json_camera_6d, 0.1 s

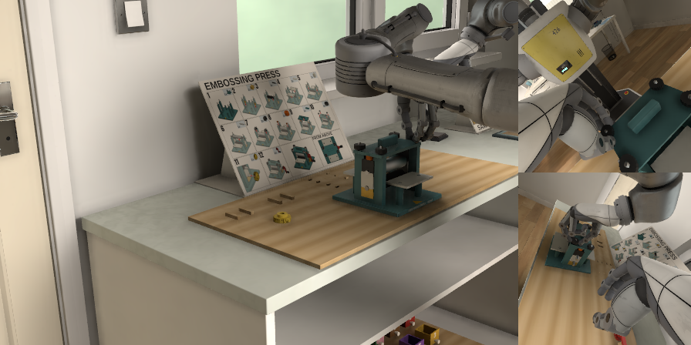R 470 -180 1665, 3 96 29, -97 9 -22, 29, tips 15 28 134, 25 73 135, 7 73 135, -11 43 71. L 350 -86 1515, 3 96 28, -52 -23 82, 17, tips 16 -34 134, 26 -66 134, 6 -68 135, -11 -46 60. Base. Camera 1281, -3 -96 -29
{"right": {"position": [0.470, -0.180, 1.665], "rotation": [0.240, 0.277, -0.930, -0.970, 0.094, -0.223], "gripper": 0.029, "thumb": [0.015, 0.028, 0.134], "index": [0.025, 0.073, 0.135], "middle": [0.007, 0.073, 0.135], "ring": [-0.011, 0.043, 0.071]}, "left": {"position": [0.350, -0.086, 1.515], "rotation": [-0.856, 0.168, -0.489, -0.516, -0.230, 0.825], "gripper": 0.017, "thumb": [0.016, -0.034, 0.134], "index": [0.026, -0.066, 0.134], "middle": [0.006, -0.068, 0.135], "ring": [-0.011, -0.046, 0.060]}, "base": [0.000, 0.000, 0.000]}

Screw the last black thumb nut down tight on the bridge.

{"right": {"position": [0.470, -0.180, 1.665], "rotation": [0.240, 0.277, -0.930, -0.970, 0.094, -0.223], "gripper": 0.029, "thumb": [0.015, 0.028, 0.134], "index": [0.026, 0.073, 0.135], "middle": [0.007, 0.074, 0.135], "ring": [-0.011, 0.043, 0.070]}, "left": {"position": [0.352, -0.087, 1.515], "rotation": [-0.768, 0.207, -0.606, -0.639, -0.203, 0.742], "gripper": 0.017, "thumb": [0.016, -0.034, 0.133], "index": [0.026, -0.066, 0.135], "middle": [0.006, -0.068, 0.135], "ring": [-0.011, -0.046, 0.061]}, "base": [0.000, 0.000, 0.000]}
